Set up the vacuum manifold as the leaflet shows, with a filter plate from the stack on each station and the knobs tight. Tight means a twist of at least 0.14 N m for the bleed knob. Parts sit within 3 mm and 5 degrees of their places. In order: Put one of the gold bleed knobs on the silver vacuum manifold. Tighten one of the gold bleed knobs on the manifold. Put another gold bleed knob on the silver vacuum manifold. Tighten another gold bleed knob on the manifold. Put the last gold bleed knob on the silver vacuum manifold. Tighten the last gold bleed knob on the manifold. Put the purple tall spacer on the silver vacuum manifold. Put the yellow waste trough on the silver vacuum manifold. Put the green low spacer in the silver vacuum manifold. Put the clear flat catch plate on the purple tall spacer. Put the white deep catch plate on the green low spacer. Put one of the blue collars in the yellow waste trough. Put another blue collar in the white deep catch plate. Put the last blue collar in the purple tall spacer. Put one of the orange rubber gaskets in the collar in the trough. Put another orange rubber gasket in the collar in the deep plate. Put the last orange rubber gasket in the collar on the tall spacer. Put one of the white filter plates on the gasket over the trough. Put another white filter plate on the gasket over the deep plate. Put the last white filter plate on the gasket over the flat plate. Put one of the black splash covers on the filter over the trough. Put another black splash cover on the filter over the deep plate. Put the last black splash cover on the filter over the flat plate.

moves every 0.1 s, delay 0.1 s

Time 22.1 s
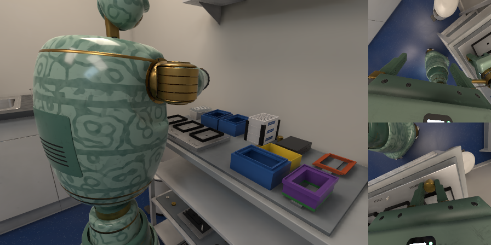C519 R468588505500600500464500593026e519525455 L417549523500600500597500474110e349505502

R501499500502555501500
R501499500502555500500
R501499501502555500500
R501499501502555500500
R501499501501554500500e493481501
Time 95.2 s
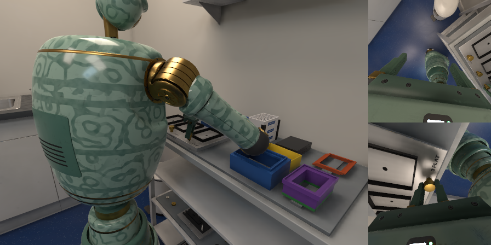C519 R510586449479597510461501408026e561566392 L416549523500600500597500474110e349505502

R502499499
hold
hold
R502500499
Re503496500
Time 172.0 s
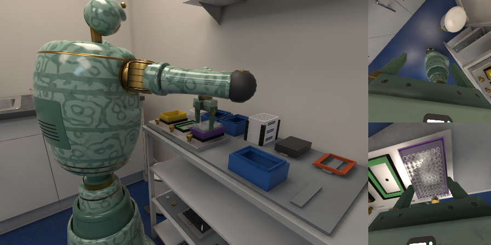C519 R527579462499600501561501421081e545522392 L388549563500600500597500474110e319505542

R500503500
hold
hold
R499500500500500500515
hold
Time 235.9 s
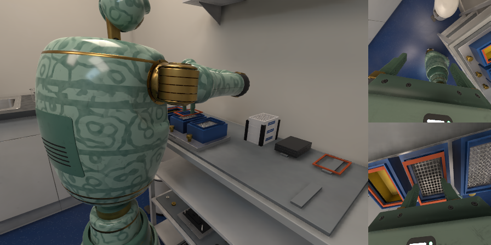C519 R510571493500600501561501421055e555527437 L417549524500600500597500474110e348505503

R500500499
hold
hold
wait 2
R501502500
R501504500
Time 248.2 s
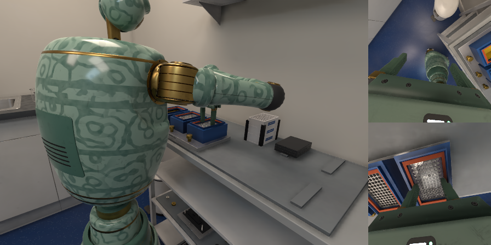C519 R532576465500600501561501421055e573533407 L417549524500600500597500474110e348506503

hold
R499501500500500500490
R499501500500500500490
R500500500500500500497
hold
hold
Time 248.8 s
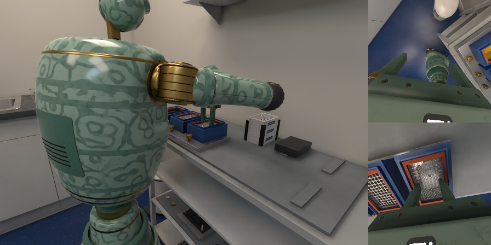C519 R532576465500600500561500421043e573533407 L417549524500600500597500474110e348506503

hold
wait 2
R500490499
R501479499e501489502
R506468500
R514462500500500500513
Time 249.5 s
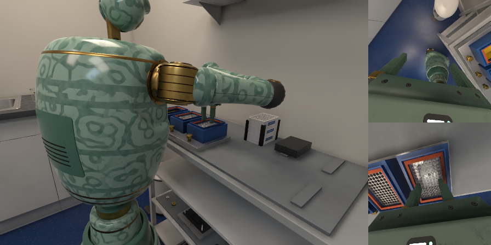C519 R532572465500600500561500421043e574530407 L417549524500600500597500474110e348506503

R531472499
R546487499500500500518
R554496498e504505481
R556499498500500500511
R556501498
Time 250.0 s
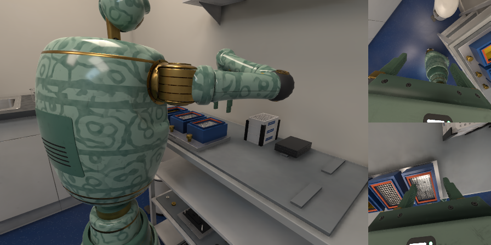C519 R550560465499600501561501421067e576524400 L417549524500600500597500474110e348505503

R555501498500501499510
R555501498
R555500498500500499510
R553500498e499505507
R548502498e498507509
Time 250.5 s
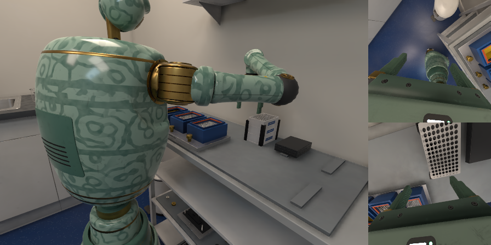C519 R581560466499600501561502421098e577525397 L417549524500600500597500474110e348505503

R534508499
R519512499
R508509500
R502503500500500499503
hold
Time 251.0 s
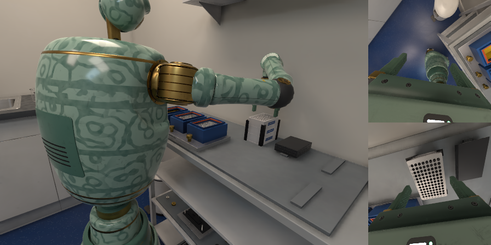C519 R597564467499600501561502421098e576529400 L417549524500600500597500474110e348506503

hold
hold
hold
R499506499
R499513499
R500516499
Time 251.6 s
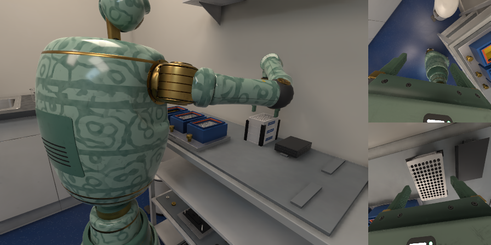C519 R597565467500600501561501421101e576529400 L417549524500600500597500474110e348506503

R500516500
R500513500
R499508499
R499504499
hold
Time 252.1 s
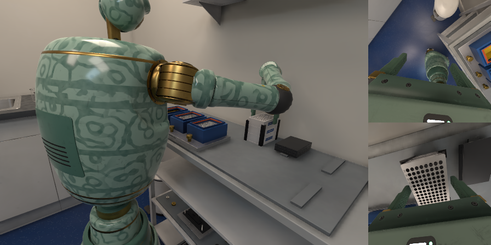C519 R597572467500600501561501421101e576534399 L417549524500600500597500474110e348506503

hold
R500500500501500500467
hold
hold
hold
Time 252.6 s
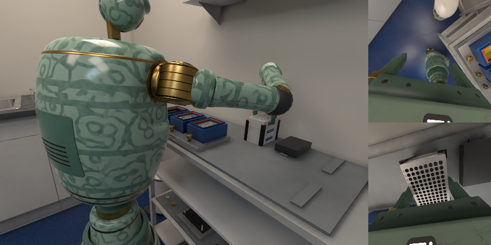C519 R597573467500600502561502421081e576534398 L417549524500600500597500474110e348506503

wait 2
R500490500
R499479500
R497467501
R492462504
R477468513
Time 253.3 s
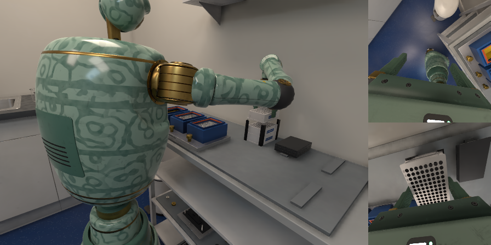C519 R596563467500600502561502421081e576529399 L417549524500600500597500474110e348506503

R463481521
R456492526e495496519
R455497526
R453500526
R454499526
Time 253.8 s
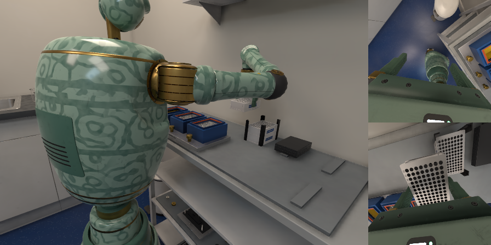C519 R574556478500600502561501421081e574523407 L417549524500600500597500474110e348505503

R454499526
R454499525e488499528
R454499525e485500530
R453499526
R454499526
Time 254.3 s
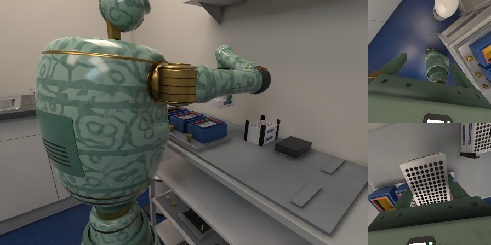C519 R548556491499600501561501421081e567521422 L417549524500600500597500474110e348506503

R454500525
R454499525e475498531
R454499525e472499531
R454500526e469497531
R454499526e467496528
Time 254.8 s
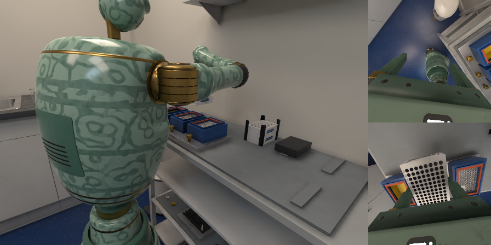C519 R522556504499600501561501421081e553519439 L417549524500600500597500474110e348505503

R454499525e463497528
R453500525500501500500e458497527
R455502525e456499523
R457506524
R469517517
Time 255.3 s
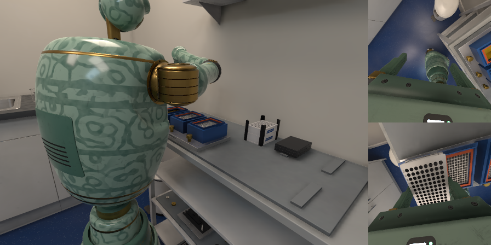C519 R496557517499600499560500420081e530517453 L417549524500600500597500474110e348505503

R482527509
R494524504
R500517501501499500500
R501507499
R500501499
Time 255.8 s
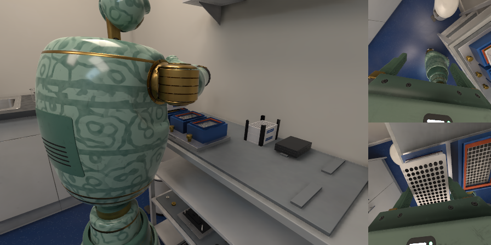C519 R489568521499600500561501420081e520523456 L417549524500600500597500474110e348505503

hold
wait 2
R500502499
R500504499
R500505499
R500505500
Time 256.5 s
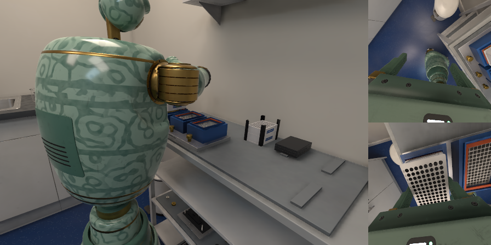C519 R489569521499600501561501420081e521524456 L417549524500600500597500474110e348505503

R500505500
R500504499
R500502499
hold
R500499499
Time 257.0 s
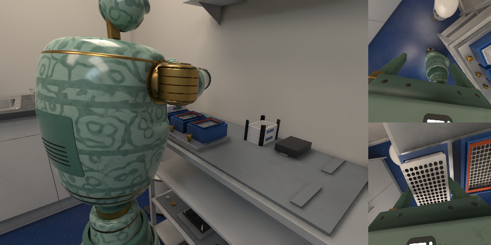C519 R489571521499600501561501420081e521525456 L417549524500600500597500474110e348505503

hold
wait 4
R500499500500500500515
hold
hold
hold
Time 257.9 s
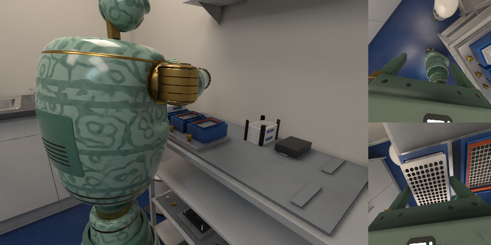C519 R489571521499600501561501420096e521525456 L417549524500600500597500474110e348505503

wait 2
R500491499
R501481499
R508472495
R518470490
R531479482
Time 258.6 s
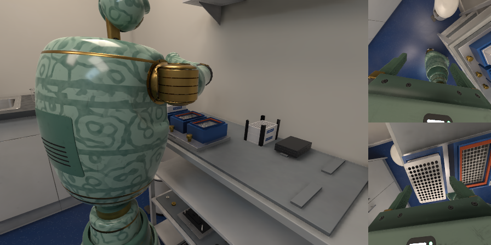C519 R492562520499600501561501421096e522521456 L417549524500600500597500474110e348505503

R542491476
R546498474
R548500473
R547500473e538505471
R546500473e534506470
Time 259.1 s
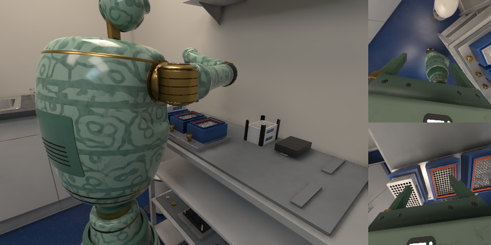C519 R515558508499600502561502421096e545519446 L417549524500600500597500474110e348506503

R547500473e531505470
R548500473499500500503e528504469
R546501473e525504469
R546501473e522503469
R546500473e520503469
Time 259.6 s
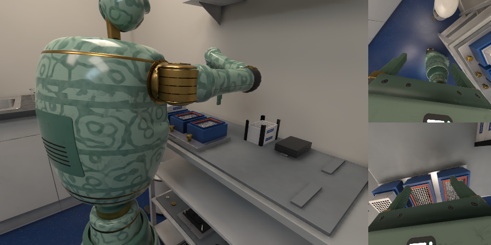C519 R541558495499600501561502421099e562522430 L417549524500600500597500474110e348505503

R546499473e517503470
R546500473e515503470
R545499473e512503473
R545500473
R545500474
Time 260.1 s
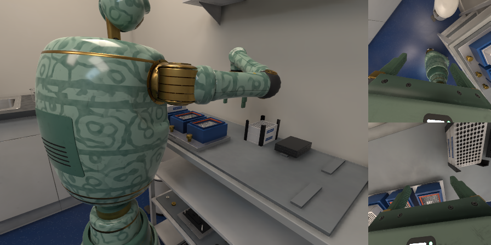C519 R567558481499600502561502421099e572524413 L417549524500600500597500474110e348505503

R546500474
R546501473
R543508474
R537516478e502514487
R523526487e499521492
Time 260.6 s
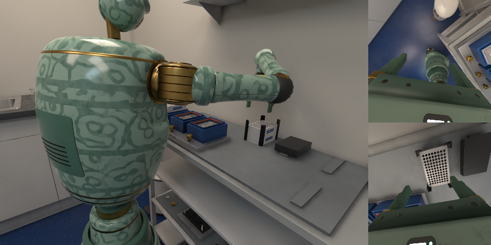C519 R593561469499600502561502421099e576525401 L417549524500600500597500474110e348505503

R509532494
R501526498
R499515500
R499506500
hold
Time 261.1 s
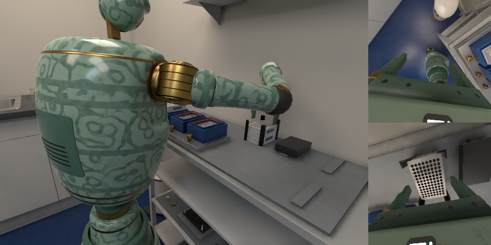C519 R597573467500600502561502421099e576534399 L417549524500600500597500474110e348505503

hold
hold
R500507500
R500514500
R499517500
R499517499500500499500
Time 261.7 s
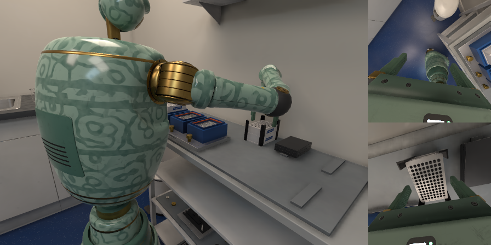C519 R597576467500600502561501420099e575536399 L417549524500600500597500474110e348505503

R500513499
R500508499
hold
hold
hold
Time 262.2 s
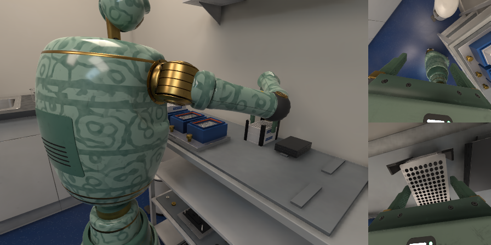C519 R597582467500600501561501420099e575539398 L417549524500600500597500474110e348505503

R499500500500500500469
hold
hold
hold
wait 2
R500490500
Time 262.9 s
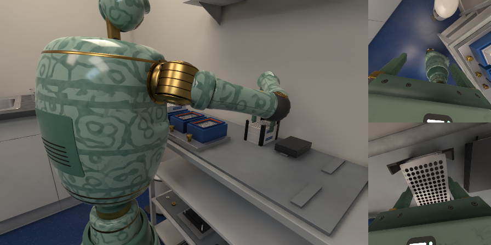C519 R597582467501600501561501420081e575539398 L417549524500600500597500474110e348505503

R500479500
R500466500
R499456500
R493452502
R484455506
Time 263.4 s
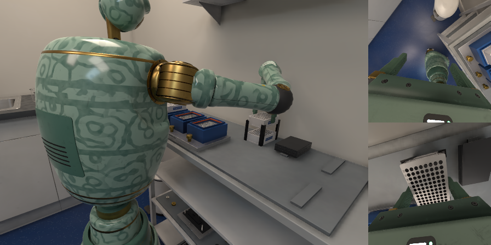C519 R597569467501600502561501421081e576531399 L417549524500600500597500474110e348505503

R469470512
R456487516
R450496518
R448499519e496498515
R448500518e495500518
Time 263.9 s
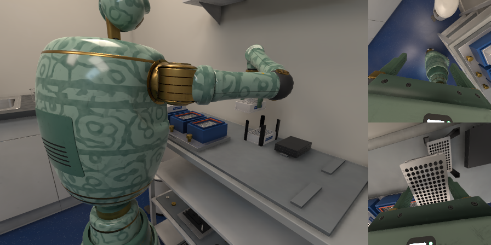C519 R578556472501600501561500421081e576522403 L417549524500600500597500474110e348505503

R447500518e494497520
R448499518e492496523
R448499518
R448499518
R449499518
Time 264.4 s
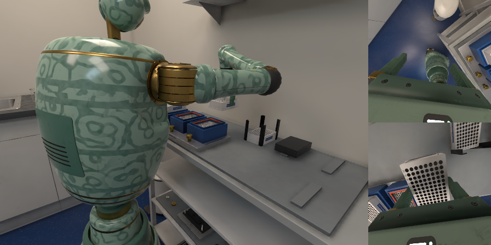C519 R550556481501600500561500420081e571520415 L417549524500600500597500474110e348505503

R449499518501500501500e484497529
R449500518e481499531
R449502517e478499532
R452505516500500501500
R465517512
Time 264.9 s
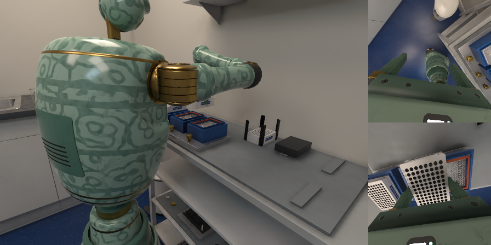C519 R521557489500600500561500420081e561518431 L417549524500600500597500474110e348505503

R480527507
R492525503
R499516500
R500508499
hold
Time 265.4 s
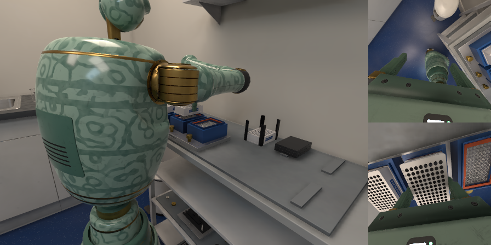C519 R511567493499600500560501420081e555524437 L417549524500600500597500474110e348506503

hold
hold
R500500499
R500502499500500499500e499505500
R500504499
R500505500
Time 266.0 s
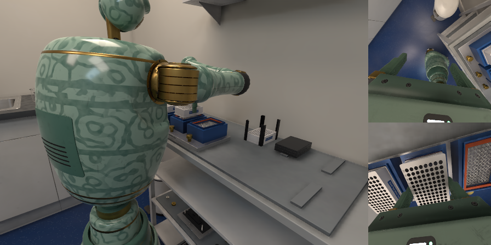C519 R511569493500600500561500420081e555526437 L417549524500600500597500474110e348505503

R499505500
R499505500
R500503499
R500501499
hold
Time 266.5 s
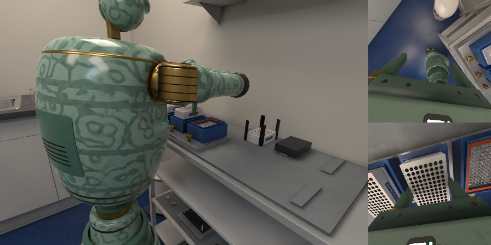C519 R511571493500600500561500420081e554528437 L417549524500600500597500474110e348505503

hold
R500500499500500500515
hold
hold
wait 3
R500490500
